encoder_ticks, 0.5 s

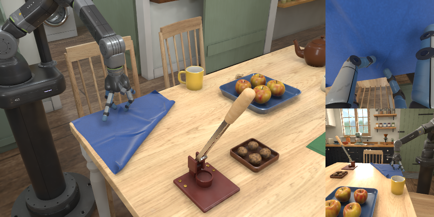R joints -75 52 -56 95 -131 -60 -30, 445 301 16, 0 0 -100, -84 -54 0, 32, tips 0 -24 147, 113 0 131, -1 25 147, -113 0 131. Camera 1381 -106 603, -72 47 -51, 56 82 -4
1190,2644,1407,3132,562,1360,1712,32,0,-24,147,113,0,131,-1,25,147,-113,0,131

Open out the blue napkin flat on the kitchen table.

1190,2643,1407,3133,561,1359,1712,16,0,-14,147,116,0,128,0,16,147,-115,0,129
